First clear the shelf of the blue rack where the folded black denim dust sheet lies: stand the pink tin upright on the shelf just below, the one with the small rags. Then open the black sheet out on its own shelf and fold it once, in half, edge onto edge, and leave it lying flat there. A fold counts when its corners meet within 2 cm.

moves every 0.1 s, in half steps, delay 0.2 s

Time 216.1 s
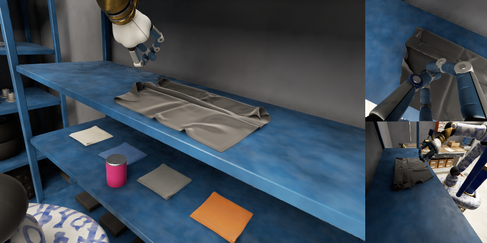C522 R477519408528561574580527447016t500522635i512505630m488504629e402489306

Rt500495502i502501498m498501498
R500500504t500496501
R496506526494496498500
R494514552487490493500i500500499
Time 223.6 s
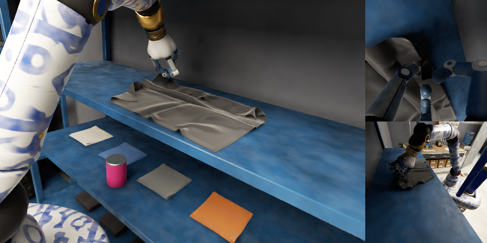C522 R494535443533583545594471483010t500499647i516509608m484509609e459492335

hold
hold
R500500500
hold
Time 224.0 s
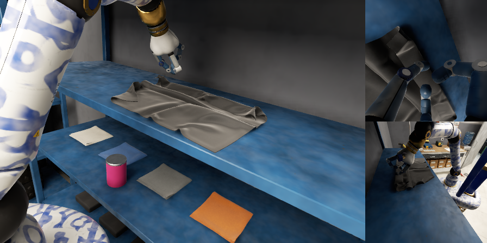C522 R495533442535581547594471480010t500499647i516509608m484509609e458491334

hold
hold
R500500500
hold
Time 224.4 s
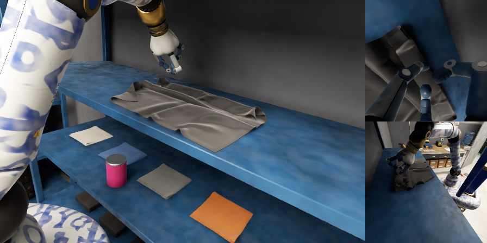C522 R495533443535581547594471480010t500499647i516509608m484509609e458491334

hold
R490494503506498502500
R477488508511498507500
R461482513517498511500
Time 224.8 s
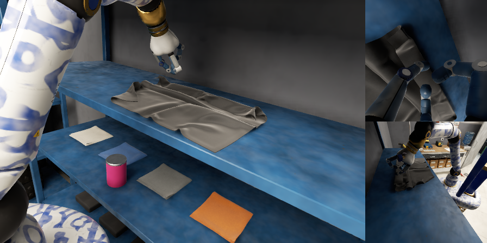C522 R495532443534581548594472480010t500500647i516509608m484509609e458491333

R450476520521496514500
R452476518521496512500e489492481
R463482513517496511500e493494483
R479490506510498507500
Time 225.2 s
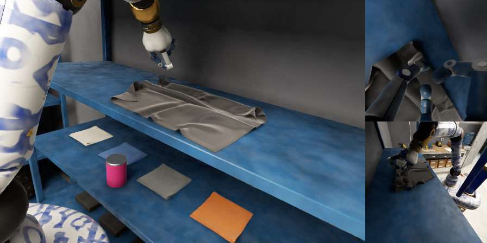C522 R485528447527576559596482479010t500500647i516509608m484509609e455489330

hold
hold
R502500500
hold
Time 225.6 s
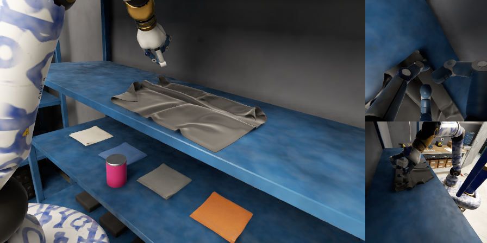C522 R482527448524574563597486479010t500500647i516509608m484509609e454488329

Rt500494502i501501506m499501506
Rt500471507i511507525m489507525
Rt500444507i534520538m466520538
Rt500435500i549528531m451528531
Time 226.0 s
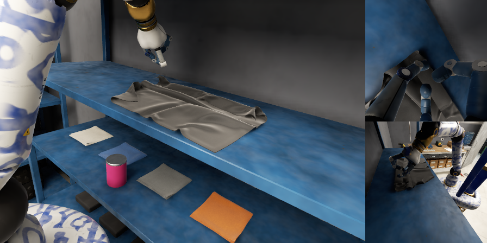C522 R483527448524574563597486479018t500491650i518511617m482510617e454488329

Rt500447493i543525514m457525514
Rt500469492
Ri510505498m490506498
Rm497502499
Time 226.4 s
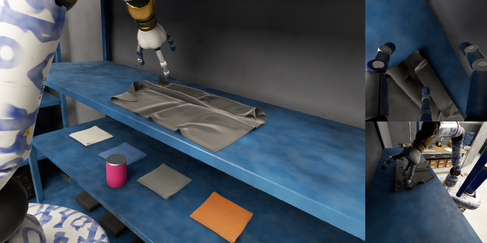C522 R483527448524574563597486479140t500422649i568539648m432539648e454488329

Rt500501499i498499499m502499499
Rt500505500i493496501m506496501
Rt500525506i478488506m522487506
Rt500531507i478488505m522488505
Rt500528504i478488503m522488503
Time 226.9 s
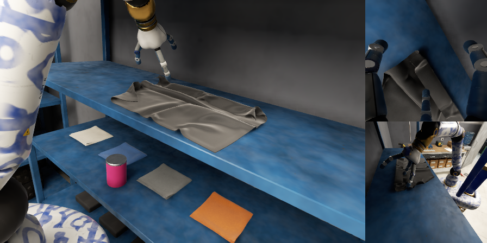C522 R483527448524574563597486479130t500426649i563536649m437536649e454488329

Rt500517501i480488501m520489501
Rt500510499i484490499m516490499
Rt500509498i487492498m513492498
Rt500510497i491495497m509495497
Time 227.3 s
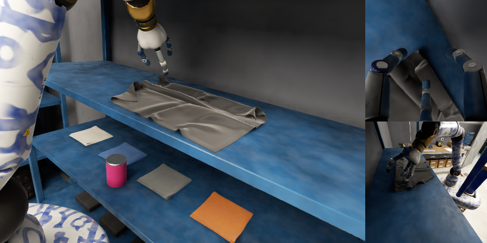C522 R483527448524574562597486479071t500455653i537521652m463522652e454488329

Rt500512495i493496496m507496496
Rt500510495i494497496m506497496
hold
Ri498499499m502499499
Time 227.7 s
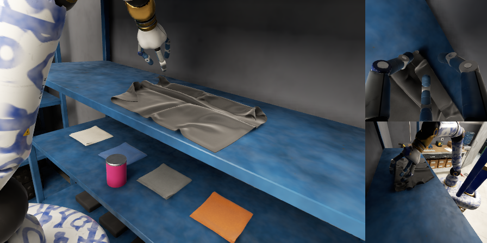C522 R483527448524574563597486479045t500469648i526515648m474515648e454488329

Rt500499500i501500500m499500500
R500508504494500502500t500496500i504502500m496502500
R501520510482502501500t500496500
R503528516474502502500
R503532518472504502500
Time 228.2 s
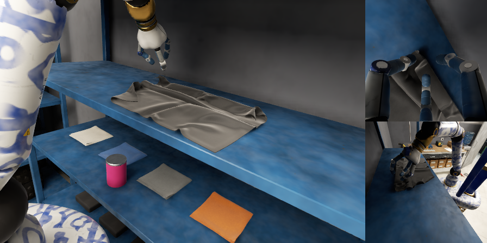C522 R483528448524576560597486480046t500469647i526515646m473515647e457490332

R501532514474504502500
R501532512476502502500
R503528508480502504500
R504528506483500507500
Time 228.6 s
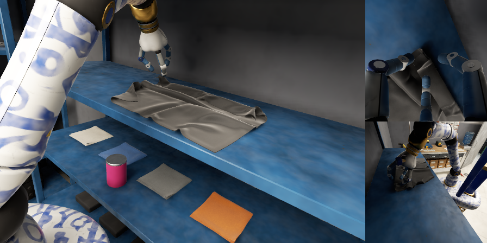C522 R483534451524587544597483480050t500467647i528516646m471517647e462496346

R504526504485500507500
R504526504485500507500
R502518504490500505500
R500508502
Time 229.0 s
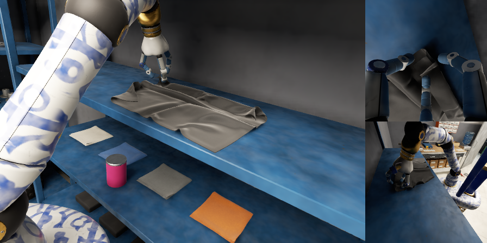C522 R484540452520593532597486482050t500467647i528516646m471517647e465502354

hold
hold
hold
hold
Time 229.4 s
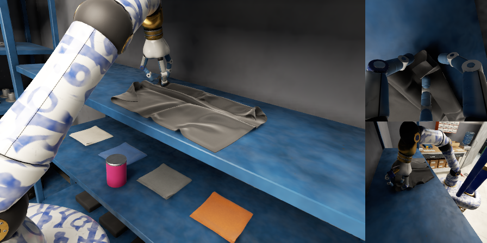C522 R484542452518594529598487483050t500467647i528516646m471517647e465503355

Rt500504500m502499500
Rt500513502m509495502
Rt500518499m513492498
Rt500520497m514492497
Rt500522493m516491495
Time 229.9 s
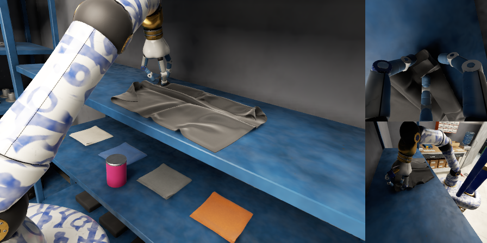C522 R484542452518594529598487483038t500478648i528516646m478513648e465503355

Rt500518494m514492495
Rm513492495
Rm513492494
hold
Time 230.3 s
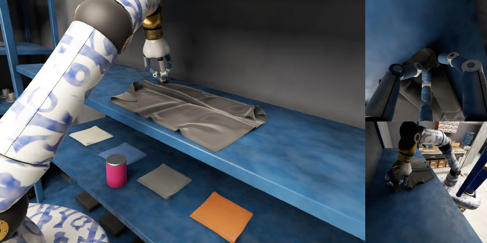C522 R484542452518594529598487483016t500497644i528516646m490507645e465503355

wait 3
R500490500505490492500
R498478500511478485500
R496466498518468477500
R496462498520462473500e495466437
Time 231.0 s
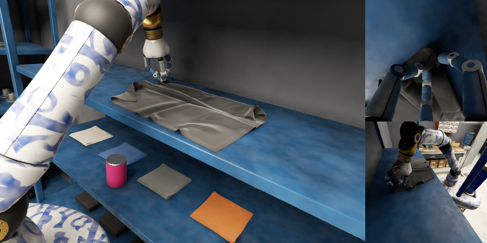C522 R484541452520593532598483487016t500496644i528516646m491507645e464501352

R498460500520458471500
R500460500518458469500
R498464500513458467500
R498466498507460464500
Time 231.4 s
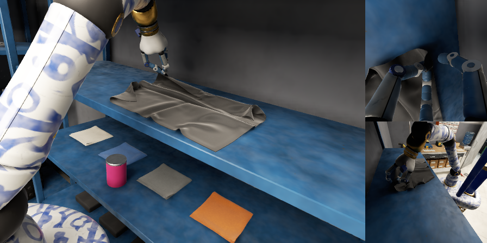C522 R484533453526582551593465510016t500496644i528516646m491507645e462494340

R502468498505460462500
R502468498505460462500
R502468498505460462500
R500468500505462464500
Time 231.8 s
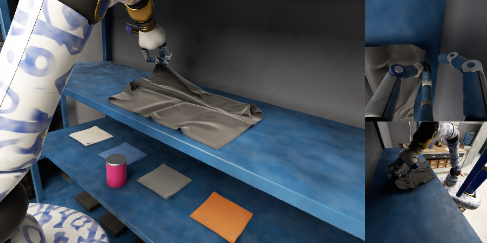C522 R484526453529572563573441533016t500497644i528516646m491507645e460491332

R500474500504470470500
R502480498504478478500
R502490498503486488500
R500496500e508502497
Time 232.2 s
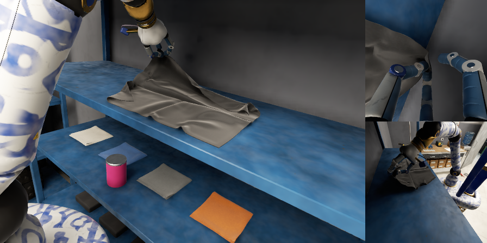C522 R484520453529563572547425546016t500497644i528516646m491508645e459490327

R500500502500500500500e506502500
R500500500e504502502
hold
hold
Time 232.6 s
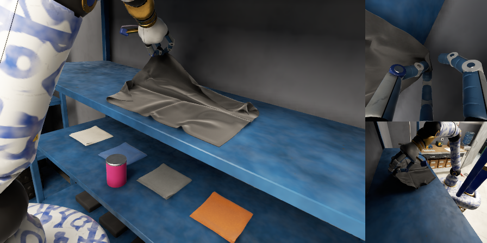C522 R484519453528561574543423548016t500497644i528516646m491508645e460490326

hold
hold
R502500500498498498500
R506506504493490491500
R509512511487482485500
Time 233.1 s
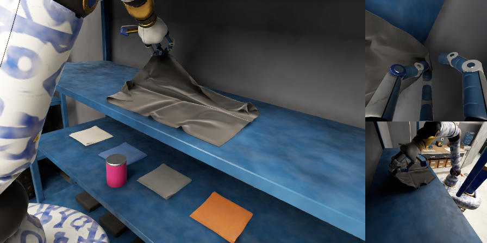C522 R484519453528562574542423548016t500497644i528516646m491508645e461490326

R513520515480472476500
R515524517476466470500
R517524519474464468500
R516524521472464468500
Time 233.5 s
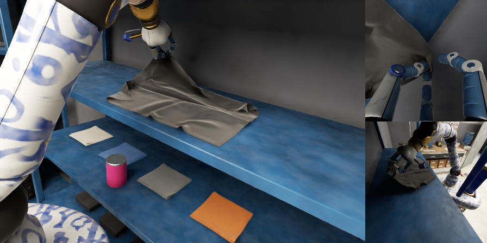C522 R486523456525567570519426564016t500497644i528516646m491508645e468494332

R514524521472464468500
R515526519474464470500
R513524515478468476500
R515522513479474482500
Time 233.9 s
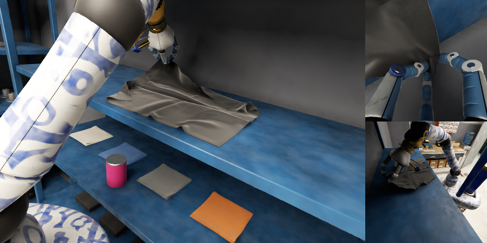C522 R489528460523574563484439578016t500497644i528516646m491508645e473501342

R513522513483480487500
R511522513485482489500
R511522511485482491500
R511524511485484493500
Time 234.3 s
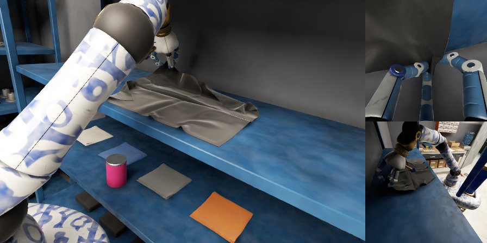C522 R492533463522580556465453581016t500497644i528516646m491508645e476506350

R511526513485484493500
R511524513485482493500
R511522511485484493500
R509520511487486493500
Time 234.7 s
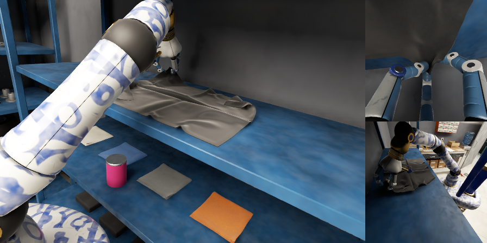C522 R495538465519585549452464580016t500497644i528516646m491508645e476512358

R506512506492492495500
hold
hold
hold
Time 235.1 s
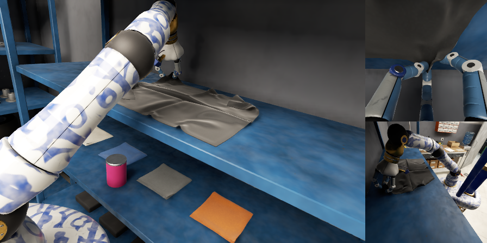C522 R496541466519587545446471579016t500497644i528516646m491507645e474515363

R500500500
hold
R500500500500498500500
hold
hold
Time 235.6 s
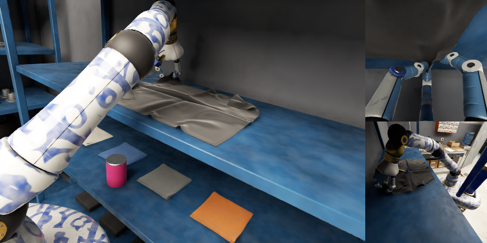C522 R496541466519587545446471579016t500497644i528516646m491507645e475515363

Rt500487503m491503501
Rt500484502m488505501
Rt500483502m488505501
Rt500486501m491505501
hold
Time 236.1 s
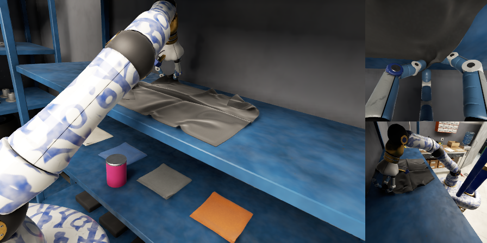C522 R496541466518587545445471579029t500485646i528516646m484510646e475515363

hold
hold
hold
hold
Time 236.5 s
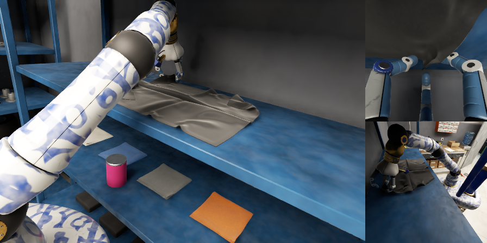C522 R496541466518587545445471579041t500474646i528516646m477514647e475515363

hold
R487500513502500500500t500494500i499500500m495502500
R474500528504500500500
R465500535506500500500m496502500
R465494533508502503500
R466472521516510505500
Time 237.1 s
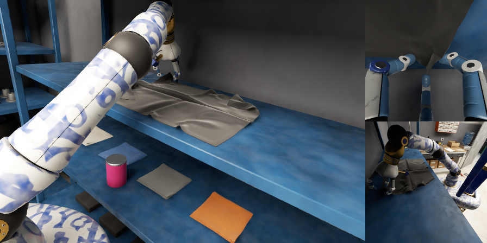C522 R492541470518587547445469578047t500469646i528516646m473515647e473516365

R469446506525518508500e505468464
R486434473535534515500e520446423
R504436446538548525500
R520454427536554533500
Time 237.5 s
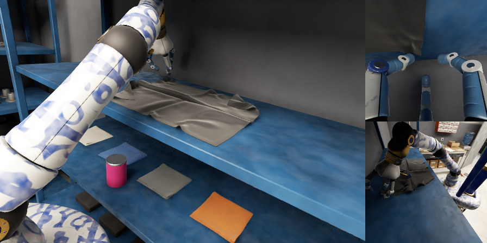C522 R486532473520579558459453578048t500468646i528516646m473516647e472510359

R528472418531556537500
R535482414527556538500
R535482414527558540500e465452403
R535482416527558538500e453458414
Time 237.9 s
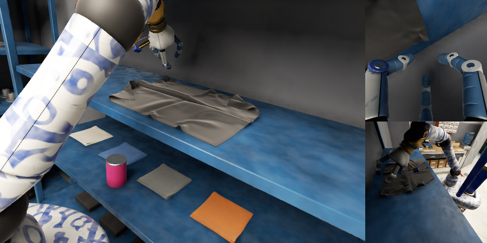C522 R491525457528569566505430571048t500468646i528516646m473516647e470497335

R537482417527556538500
R536482419529556538500
R538484421529556538500
R542490425531556541500e443482453
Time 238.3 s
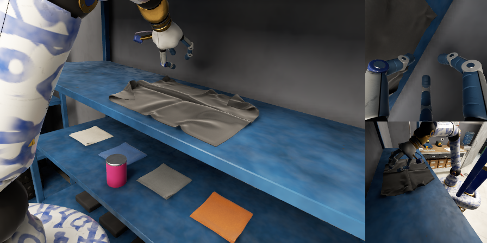C522 R499522439537564567551425543048t500468646i528516646m473516647e458488318

R546492427531556541500e463492455
R548492430531554541500
R545492431533554541500
R545492433533554539500
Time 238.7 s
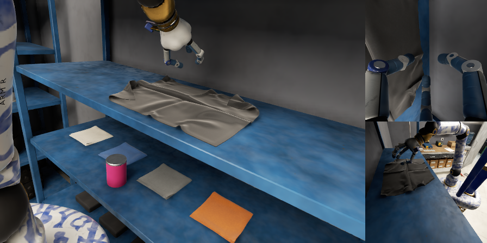C522 R508520424545561565580440501048t500468646i528516646m473516647e449486308

R545494433531554539500
R545494435531554541500
R543496437531552539500
R536496447526544530500
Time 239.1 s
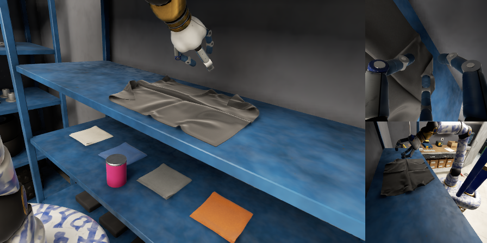C522 R518519411552561560585471456048t500468646i528516646m473516647e446486301

R527496460520532524500
R516498479511518513500
hold
hold
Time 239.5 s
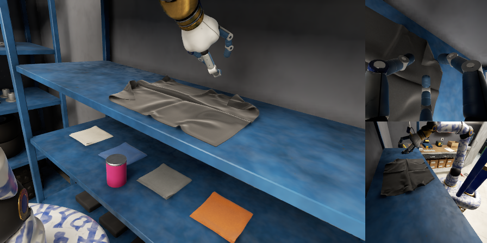C522 R525519402555561556575494434048t500468646i528516646m473516647e444486299

hold
R513512507490492501500
R525524514478484502500
R531530518474480504500
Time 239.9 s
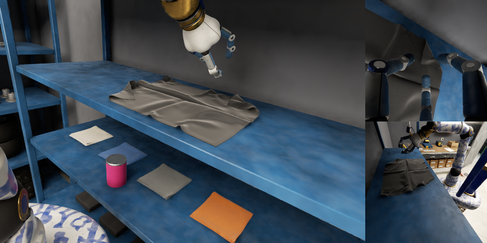C522 R525520402554563555576492435048t500468646i528516646m473516647e445486301

R529528516476480502500e536504547
R529528516474478500500
R537536519470476502500
R544544526461472505500
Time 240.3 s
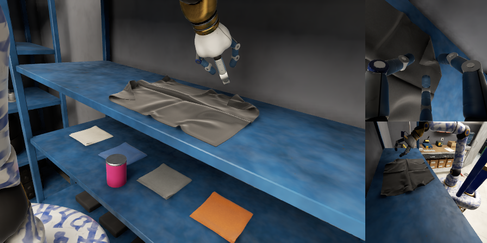C522 R531525405545574550585482450048t500468646i528516646m473516647e453487310

R542548525461472505500
R534544525465476505500
R521534516473484508500
R513528511479492508500
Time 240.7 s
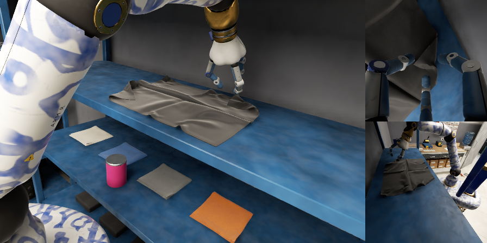C522 R539534410534587537593475473048t500468646i528516646m473516647e475496320

R509528509485496509500
R508528507487498509500
R508528507487498511500
R508526505487498511500
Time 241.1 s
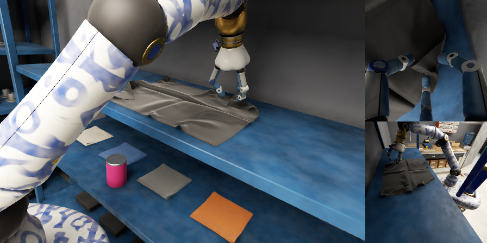C522 R542541411526593527596479480048t500468646i528516646m473516647e482503329

R504518504491498507500
hold
hold
hold
